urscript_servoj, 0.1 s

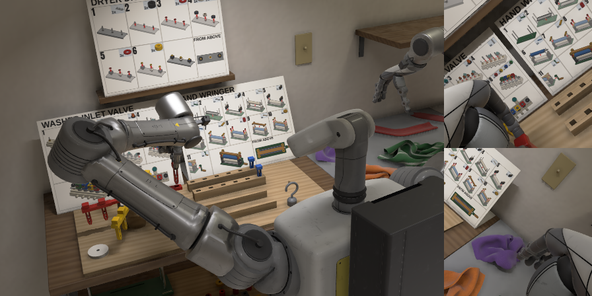R joints 154 118 -122 97 -82 85 -172, 460 -513 250, 0 0 -100, 100 0 0, 104, tips 9 -10 133, 25 112 135, 7 113 135, -11 113 131. L joints 127 71 -108 125 80 -58 76, 613 165 184, 4 3 -100, -99 14 -3, 4, tips 16 -36 133, 17 -64 135, 7 -48 68, -11 -46 61. Torso joints 539. Base. Camera -627 596 826, 82 -39 -42, -46 -89 -8
servoj([2.6953, 2.0564, -2.1361, 1.7000, -1.4278, 1.4760, -3.0098]) # right
rq_move(0) # right
set_thumb([0.009, -0.010, 0.133]) # right
set_index([0.025, 0.112, 0.135]) # right
set_middle([0.007, 0.113, 0.135]) # right
set_ring([-0.011, 0.113, 0.131]) # right
servoj([2.2087, 1.2386, -1.8827, 2.1864, 1.4044, -1.0185, 1.3181]) # left
rq_move(246) # left
set_thumb([0.016, -0.036, 0.133]) # left
set_index([0.017, -0.064, 0.135]) # left
set_middle([0.007, -0.048, 0.068]) # left
set_ring([-0.011, -0.046, 0.061]) # left
set_torso([0.539])
set_base([0.000, 0.000, 0.0000])

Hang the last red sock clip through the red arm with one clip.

servoj([2.2042, 1.2374, -1.8820, 2.1854, 1.4110, -1.0164, 1.3156]) # left
rq_move(255) # left
set_thumb([0.020, -0.064, 0.121]) # left
set_index([0.023, -0.035, 0.122]) # left
set_ring([-0.011, -0.045, 0.061]) # left
set_base([0.000, 0.000, -0.0001])
